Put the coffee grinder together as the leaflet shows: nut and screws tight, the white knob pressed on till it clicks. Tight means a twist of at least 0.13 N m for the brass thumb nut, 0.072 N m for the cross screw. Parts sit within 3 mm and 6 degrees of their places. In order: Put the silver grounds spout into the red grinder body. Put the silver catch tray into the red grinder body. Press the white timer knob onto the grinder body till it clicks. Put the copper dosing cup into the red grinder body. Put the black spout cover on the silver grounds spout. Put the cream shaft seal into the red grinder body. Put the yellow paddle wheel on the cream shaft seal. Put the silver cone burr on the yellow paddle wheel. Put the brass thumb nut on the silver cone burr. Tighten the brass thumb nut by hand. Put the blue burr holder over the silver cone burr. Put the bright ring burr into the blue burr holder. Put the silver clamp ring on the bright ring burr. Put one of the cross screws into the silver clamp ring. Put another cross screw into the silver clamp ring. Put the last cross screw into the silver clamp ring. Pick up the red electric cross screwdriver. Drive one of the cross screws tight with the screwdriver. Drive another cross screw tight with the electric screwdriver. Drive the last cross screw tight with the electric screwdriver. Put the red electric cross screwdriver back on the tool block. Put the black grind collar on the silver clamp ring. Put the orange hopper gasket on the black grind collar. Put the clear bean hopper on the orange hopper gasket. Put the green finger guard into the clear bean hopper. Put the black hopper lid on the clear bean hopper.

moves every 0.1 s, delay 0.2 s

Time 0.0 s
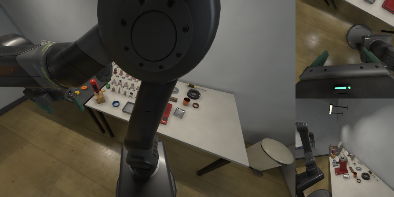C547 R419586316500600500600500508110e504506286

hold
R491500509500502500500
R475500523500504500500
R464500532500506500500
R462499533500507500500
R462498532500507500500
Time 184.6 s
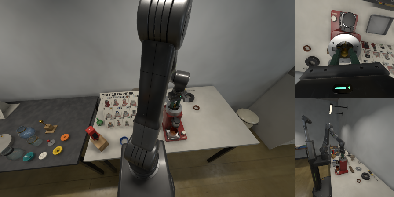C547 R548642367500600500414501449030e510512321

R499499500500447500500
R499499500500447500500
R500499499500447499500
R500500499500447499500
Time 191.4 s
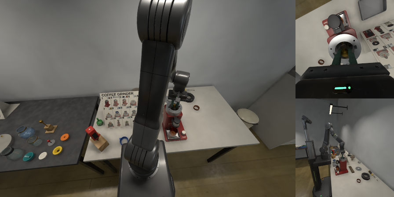C547 R548642367500600500402500521022e510512322

hold
hold
hold
R499499500500500500515
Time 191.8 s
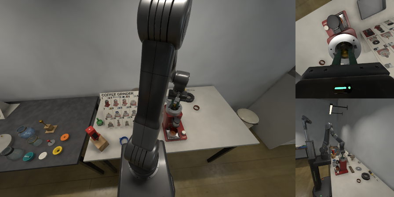C547 R548642368500600500402500522021e510512322

R499499500500500500509
hold
R500500499
hold
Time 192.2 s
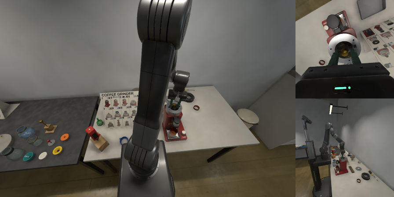C547 R548642368500600500402500522036e510512322

hold
R499500499500488500500
R499500499500467500500
R499499499500453500500
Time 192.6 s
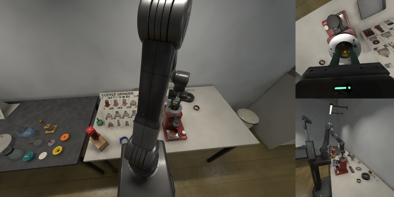C547 R548642368500600500401500514030e511512322

R500499499500448500500
R500499499500448500500
R499500499500448500500
R499500499500460500500
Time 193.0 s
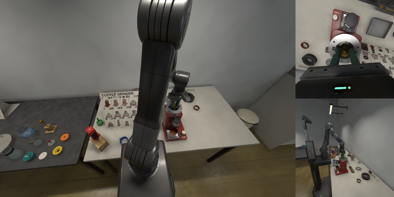C547 R548642367500600500418500443030e511512322

R499500499500481500500
hold
hold
R499499500500500500487
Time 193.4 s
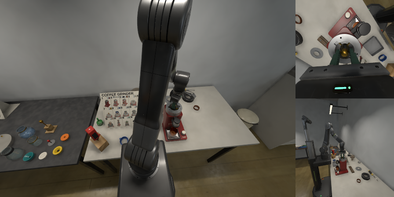C547 R548642367500600500445500417030e511512322

hold
hold
hold
hold
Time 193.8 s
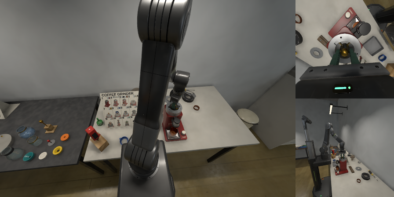C547 R548642368500600500445500417030e511512322

hold
hold
R500500499500500500494
hold
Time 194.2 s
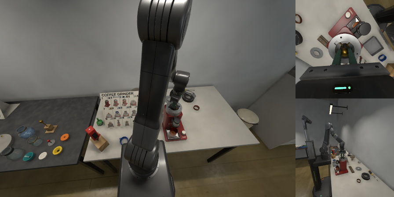C547 R548642368500600500445500417021e511512322

hold
R500500499500508500500
R500500499500515500500
R499500499500517500500
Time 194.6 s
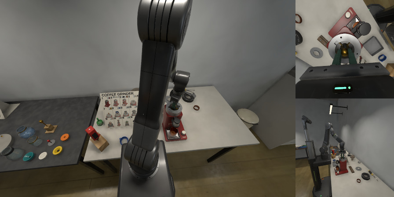C547 R548642368500600500443500418021e511512322

R499500499500517499500
R499500499500517500500
R499500499500516500500
R499500499500510500500
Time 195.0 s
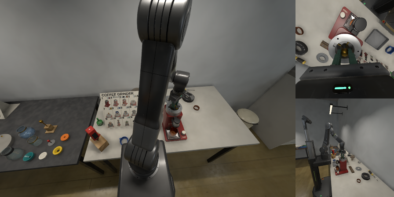C547 R548642368500600500423500436021e510512322

hold
hold
R499500499500501500492
hold
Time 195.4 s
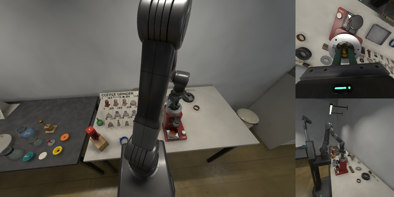C547 R548642368500600500418500443021e510512322

hold
R499500499500503500500
R499500499500507500500
R499500499500509500500
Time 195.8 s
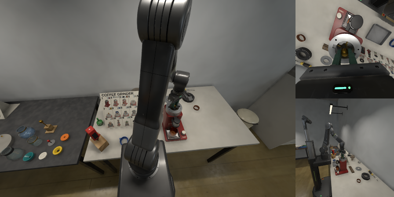C547 R548642368501600500417500445021e510512322

R499500499500509500500
R499500499500508500500
R499499499500508500500
hold
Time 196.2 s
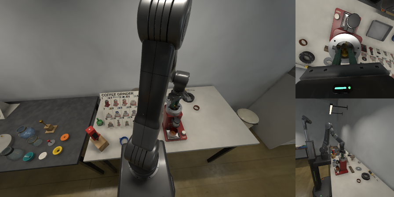C547 R548642368501600500411500455021e510512322

hold
R499499499500501500514
R499499499500501500509
hold
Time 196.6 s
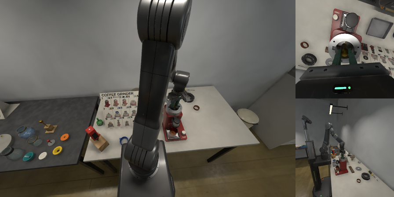C547 R548642368500600500409500459021e510512322

hold
hold
hold
hold
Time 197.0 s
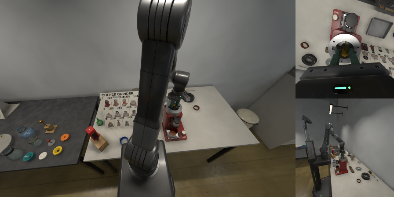C547 R548642367500600500409500459030e510512322

hold
R500488499
R497477497500499500540
R484476490501496500540
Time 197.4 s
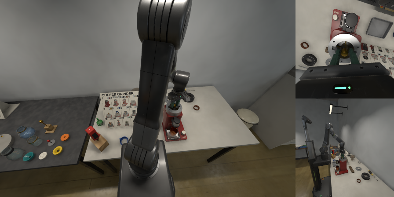C547 R548640367500600500409500460030e510511320

R470482484500492500540
R463490480500490500540
R461498480500489500524
R461502479500489500500
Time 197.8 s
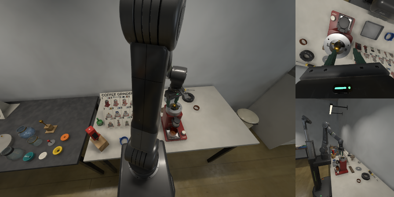C547 R537632362501600500413501450072e502507307

R460504479500489500500
R460505480500489501500
R460506481500489501500
R460509482500489501500
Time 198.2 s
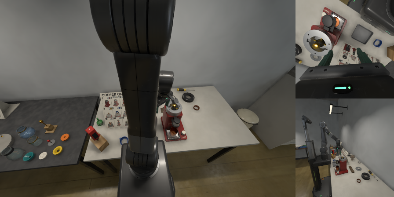C547 R522634354501600501422501438078e498506298

R459512483499489501500
R459516485499489500500
R460519486500489500500
R460521486500489501500
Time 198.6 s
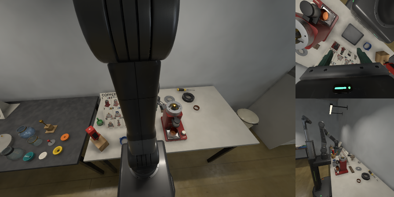C547 R502639346502600500435501424078e495505292

R459521487500489502500
R459521488500489501500
R459520489500489501500
R459521488500490501500
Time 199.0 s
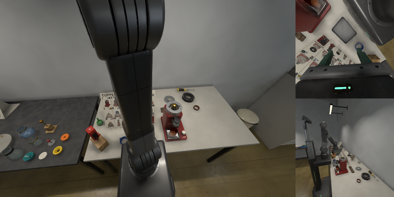C547 R484648340502600501449501414078e488506300

R460522488500490501500
R463525489499489501500
R467530491499491501500
R475537493500495501500
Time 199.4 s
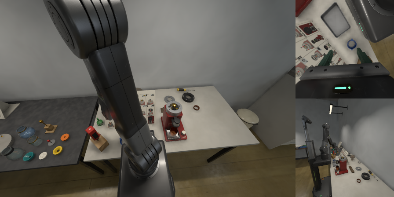C547 R469657335502600501462501408078e476509307

R483541494500498501500
R490540495
R495538496
R497535497e461538524
